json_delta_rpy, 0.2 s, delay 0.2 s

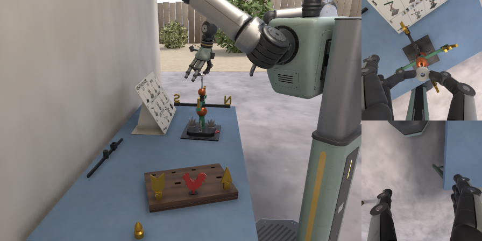R 459 -372 273, 0 0 -100, 76 65 0, 126, tips 0 -75 145, 23 74 147, 0 74 147, -23 74 147. L 536 77 318, 20 2 -98, 10 -99 0, 22, tips 0 23 129, 23 -90 139, 0 -17 130, -23 -90 139. Base. Camera -440 1050 609, 71 -60 -36, -65 -76 -2

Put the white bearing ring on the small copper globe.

{"left": {"position": {"x": -0.6, "y": 0.4, "z": -1.6}, "grip": 0.06}}
